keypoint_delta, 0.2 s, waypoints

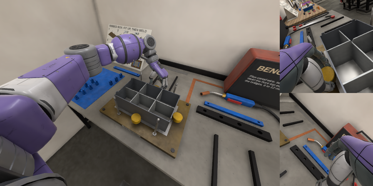R 415 178 121, 0 100 -1, 25 1 97, 63, tips 15 7 124, 23 86 126, 6 86 125, -10 40 66. L 88 354 386, -14 97 -21, -85 -1 52, 35, tips 14 -20 124, 24 -69 125, 7 -71 126, -10 -43 56. Base. Camera 433, 0 71 70, 100 0 0

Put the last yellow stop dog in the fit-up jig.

R500500500501500504499500495t500500500i500500500m500500500r499500500 L500503500513500492487500508t504473493i498514496m499514495r500501501 B500500500
